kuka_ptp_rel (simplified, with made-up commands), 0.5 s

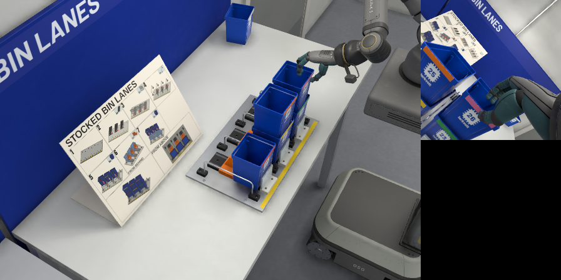R joints 16 54 94 133 -111 93 117, 341 284 251, 32 0 -95, 95 7 32, 27, tips 13 20 104, 17 59 106, 3 59 105. Torso joints 593. Base. Camera 11 1348 1159, 36 -57 -74, -85 -52 -1

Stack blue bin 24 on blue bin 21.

PTP_REL {A1 24.72, A2 8.47, A3 2.75, A4 3.96, A5 -13.78, A6 -16.67, A7 -14.20}
